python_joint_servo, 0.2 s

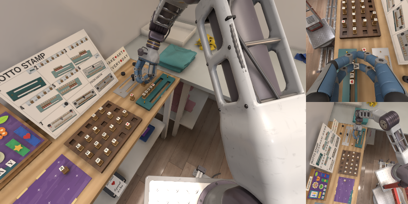R joints -17 51 81 27 75 -55, 781 265 98, -49 30 -82, 52 85 0, 0, tips 18 -4 145, 18 6 145, -18 10 146, -18 -14 146. Torso joints 430. Base. Head 2 52. Camera 278 193 578, 61 2 -79, 4 -100 0
arm.servo_j([-0.292, 0.895, 1.420, 0.463, 1.300, -0.967])
arm.gripper.move(0.000)
arm.move_thumb(0.018, -0.004, 0.145)
arm.move_index(0.018, 0.006, 0.145)
arm.move_middle(-0.018, 0.010, 0.146)
arm.move_ring(-0.018, -0.014, 0.146)
torso.move(0.430)
base.move(0.000, 0.000, 0.000)
head.move(0.040, 0.910)

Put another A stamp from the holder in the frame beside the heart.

arm.servo_j([-0.227, 0.951, 1.305, 0.423, 1.373, -0.986])
arm.move_thumb(0.018, 0.010, 0.138)
arm.move_index(0.018, -0.015, 0.134)
arm.move_middle(-0.018, -0.014, 0.133)
arm.move_ring(-0.018, 0.009, 0.135)
head.move(0.042, 0.910)
